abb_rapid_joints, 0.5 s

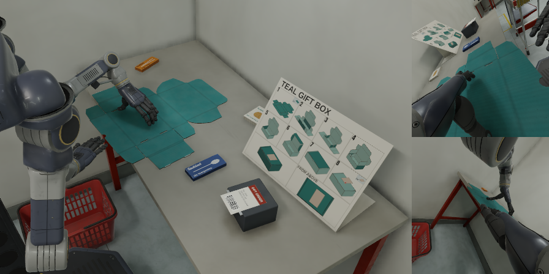R joints -31 -23 -36 95 -65 -33 63, 223 110 784, 29 23 -93, 73 57 37, 28, tips 55 104 74, 26 141 100, 4 153 102, -18 145 97, -40 123 85. L joints 16 24 1 71 38 -96 -88, 478 206 812, -1 -3 -100, -26 97 -3, 96, tips 15 36 106, 21 -130 107, 4 -131 108, -13 -131 104, -31 -125 83. Torso joints 633. Base. Camera -60 -914 1774, 47 59 -66, 78 -62 0
T_ROB_R: MoveAbsJ [-30.6,-23.1,-36.4,95.4,-65.4,-33.0,63.2], vmax, fine, tool0;
T_ROB_R: g_MoveTo 28.4;
T_ROB_R: Set_thumb [55.0,103.8,74.2];
T_ROB_R: Set_index [26.1,141.0,100.2];
T_ROB_R: Set_middle [4.4,153.4,102.1];
T_ROB_R: Set_ring [-17.8,144.7,97.2];
T_ROB_R: Set_little [-40.2,123.2,85.1];
T_ROB_L: MoveAbsJ [16.1,24.0,1.1,70.8,38.5,-95.8,-88.2], vmax, fine, tool0;
T_ROB_L: g_MoveTo 96.0;
T_ROB_L: Set_thumb [15.1,36.1,106.2];
T_ROB_L: Set_index [21.3,-130.3,107.0];
T_ROB_L: Set_middle [3.8,-130.9,108.0];
T_ROB_L: Set_ring [-12.6,-131.1,104.3];
T_ROB_L: Set_little [-30.7,-125.2,83.1];
Set_torso [633.1];
Set_base [0.0,0.0,0.0];

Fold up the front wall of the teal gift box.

T_ROB_R: MoveAbsJ [-27.8,-17.9,-42.8,85.0,-74.1,-36.4,77.6], vmax, fine, tool0;
T_ROB_R: g_MoveTo 28.6;
T_ROB_R: Set_thumb [54.9,103.8,74.2];
T_ROB_R: Set_index [27.1,143.0,97.3];
T_ROB_R: Set_middle [4.5,152.8,102.3];
T_ROB_R: Set_ring [-17.5,144.6,97.9];
T_ROB_R: Set_little [-39.5,122.8,85.8];
T_ROB_L: MoveAbsJ [16.2,24.3,0.9,69.2,38.6,-94.9,-89.9], vmax, fine, tool0;
T_ROB_L: Set_thumb [15.0,36.2,106.2];
T_ROB_L: Set_index [21.2,-130.3,107.0];
T_ROB_L: Set_middle [3.6,-131.5,107.6];
T_ROB_L: Set_ring [-12.4,-131.9,104.0];
T_ROB_L: Set_little [-30.5,-125.3,83.0];
Set_base [0.1,0.0,0.0];
